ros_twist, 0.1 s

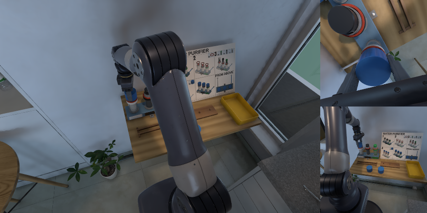R 589 109 159, 0 0 -100, -98 22 0, 57. Base. Head -17 50. Camera 15 131 719, 62 -19 -76, -30 -95 0

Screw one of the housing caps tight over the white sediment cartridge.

twist: {linear: {x: -0.001, y: -0.005, z: 0.000}, angular: {x: 0.00, y: 0.00, z: -0.70}}
gripper: {position: 0.055}
cmd_vel: {linear: {x: 0.000, y: 0.000}, angular: {z: 0.00}}
head: {pan: 0.00, tilt: 0.00}
